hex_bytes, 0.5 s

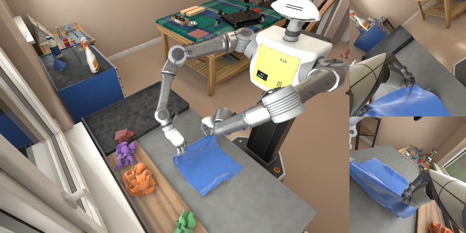R -27 929 637, 7 99 -10, 59 -12 -80, 0, tips 17 42 135, 26 53 135, 6 53 136, -11 52 131. L 143 926 758, 6 100 -8, 59 -10 -80, 0, tips 17 -43 136, 28 -54 136, 8 -55 136, -11 -51 131. Base. Camera 1061, -5 72 70, 100 7 0

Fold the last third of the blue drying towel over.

7FE65093677A7F2800FEC8008008008008008008008008008008008007F165C94B77B7F0804FFF800800800800800800800800800800800800800800800
